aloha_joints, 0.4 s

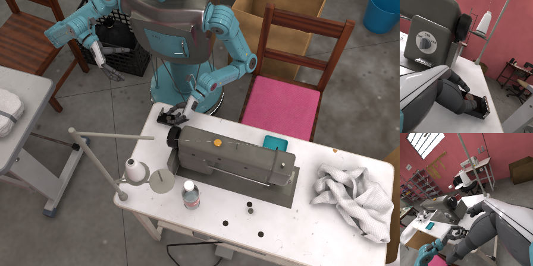R joints 70 47 -26 137 85 -69 97, 437 -61 1027, -24 89 -40, 96 16 -22, 96, tips 15 -12 123, 21 106 124, 4 106 125. L joints 5 24 -11 138 20 -49 77, 498 126 794, 38 -82 -44, -91 -42 0, 14, tips 15 -26 125, 16 -67 126, 7 -44 75. Torso joints 140. Camera 1163 513 2204, -40 -15 -90, -30 95 -3
[0.088, 0.421, -0.189, 2.407, 0.341, -0.851, 1.351, 0.15, 0.015, -0.026, 0.125, 0.016, -0.067, 0.126, 0.007, -0.044, 0.075, 1.227, 0.827, -0.447, 2.386, 1.482, -1.207, 1.697, 1.00, 0.015, -0.012, 0.123, 0.021, 0.106, 0.124, 0.004, 0.106, 0.125, 0.140]

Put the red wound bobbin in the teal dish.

[0.080, 0.420, -0.191, 2.398, 0.339, -0.835, 1.346, 0.15, 0.015, -0.027, 0.124, 0.015, -0.067, 0.126, 0.007, -0.044, 0.075, 1.227, 0.827, -0.447, 2.386, 1.482, -1.208, 1.697, 1.00, 0.015, -0.012, 0.123, 0.021, 0.106, 0.124, 0.004, 0.106, 0.125, 0.140]
